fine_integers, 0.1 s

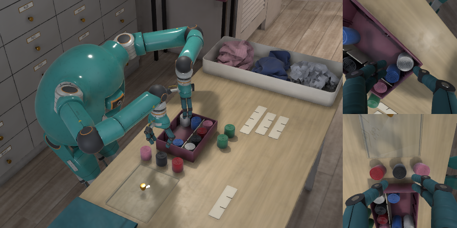R 454 -170 118, 0 1 -100, -100 8 0, 50, tips 0 -34 145, 12 33 147, -12 33 147. L 454 85 93, 3 -4 -100, -56 83 -5, 56, tips 0 37 146, 12 -36 147, -12 -36 146. Base. Camera 1045 -1312 1262, -34 71 -62, 91 41 -2
45406,-17014,11752,-21215,23080,34,4974,0,-3385,14535,1151,3257,14664,-1152,3341,14700,45359,8540,9282,-9196,29829,-681,5560,0,3669,14559,1152,-3616,14689,-1151,-3587,14630,0,0,0

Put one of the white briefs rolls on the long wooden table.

45412,-17016,11750,-21210,23084,35,4269,0,-2785,14535,1151,2657,14664,-1151,2741,14699,45358,8540,8482,-9247,29822,-675,5592,0,3651,14544,1151,-3629,14685,-1152,-3525,14626,-3,9,0
